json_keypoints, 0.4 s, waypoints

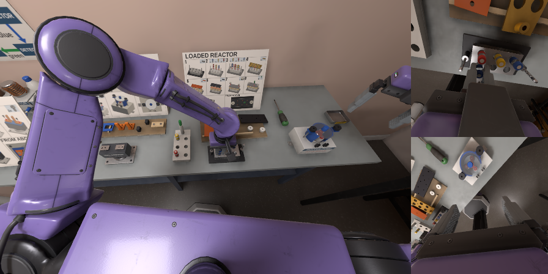R 424 -453 311, 0 0 -100, -50 -87 0, 94. L 389 -34 66, 0 0 -100, 15 -99 0, 16. Base. Head 5 59. Camera 118 6 620, 52 5 -85, 9 -100 0
{"right": {"points": [424.6, -452.8, 431.0, 452.6, -403.2, 311.1, 395.9, -502.1, 311.0]}, "left": {"points": [388.8, -33.8, 186.5, 391.6, -51.4, 66.4, 386.1, -15.7, 66.5]}, "base": [0.0, 0.0, 0.000], "head": [0.088, 1.023]}

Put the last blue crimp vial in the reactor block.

{"right": {"points": [424.5, -452.7, 431.0, 452.6, -403.1, 311.1, 395.9, -502.0, 311.0]}, "left": {"points": [388.5, -34.1, 180.0, 391.2, -49.6, 60.0, 386.4, -17.9, 60.1]}}
